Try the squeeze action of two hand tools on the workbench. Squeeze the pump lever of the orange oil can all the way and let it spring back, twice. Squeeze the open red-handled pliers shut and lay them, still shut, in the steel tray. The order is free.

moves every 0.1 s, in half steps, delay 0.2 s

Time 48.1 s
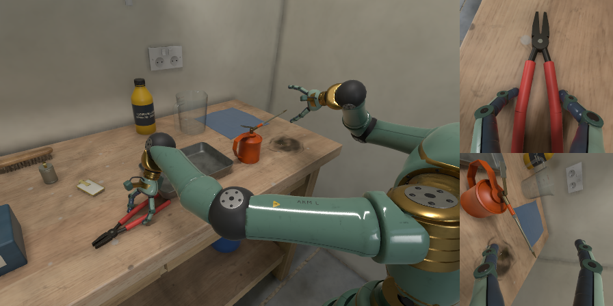C531 R550562422440542568488411544083t500450597i500549597e614581425 L452610352470587460420500560041t500531597i500479596e507575322

Lt500485498i500509498
L502502499t500476493i500519493
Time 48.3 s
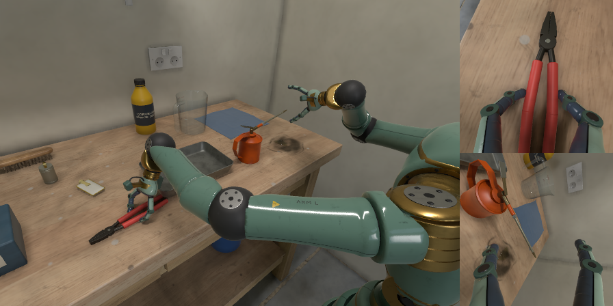C531 R550562422440542568488411544083t500450597i500549597e614581425 L452610352470587460420499560033t500528596i500484595e507575321

L498502501t500468487i500529484
L496502501i500531482
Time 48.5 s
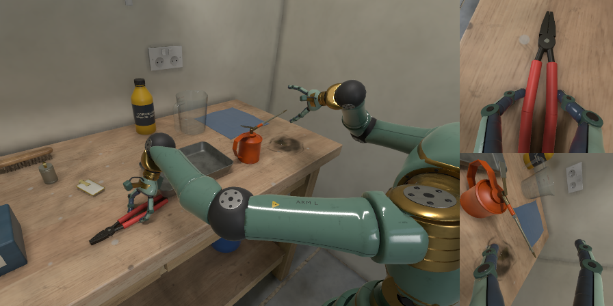C531 R550562422440542568488411544083t500450597i500549597e614581425 L452610352470587460420499560032t500527596i500484595e507575321

Li500534480
L501500496t500473489i500536479
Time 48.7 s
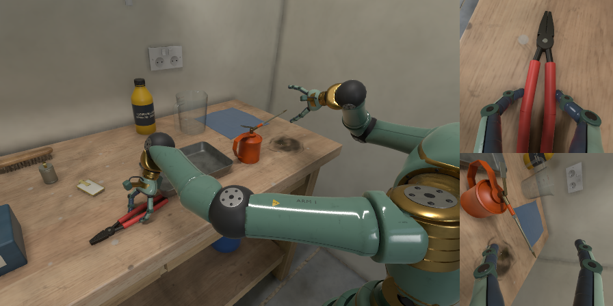C531 R550562422440542568488411544083t500450597i500549597e614581425 L452610352470587460420500560030t500524596i500482596e507574323

L500496487t500474489
L500488481
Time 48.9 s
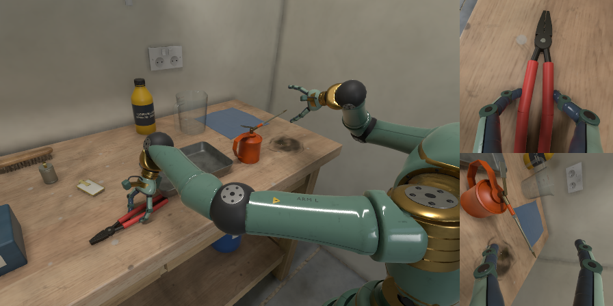C531 R550562422440542568488411544083t500450597i500549597e614581425 L451610353470587460420500560030t500522595i500481596e508574324

L501476480t500476491i500533482
L501462480t500480493i500530486
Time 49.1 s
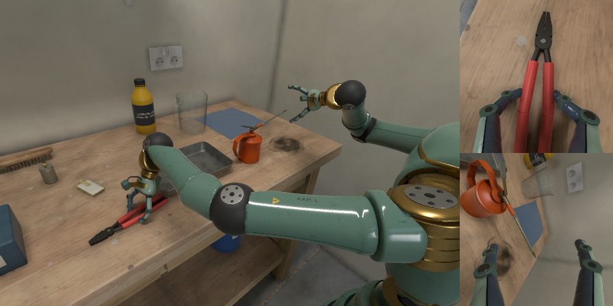C531 R550562422440542568488411544083t500450597i500549597e614581425 L451610352471587460420500560030t500522595i500481596e507574323

L503450484t500477492i500533483
L504436492498502501500t500475490i500535479
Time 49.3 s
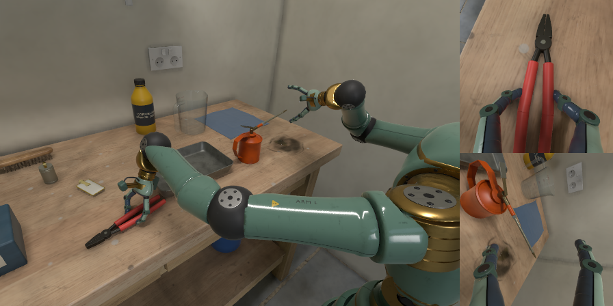C531 R550562422440542568488411544083t500450597i500549597e614581425 L450608350471587460420500560030t500522595i500481596e507573321

L506426504498504501500t500473489i500537477
L515428524500510500500
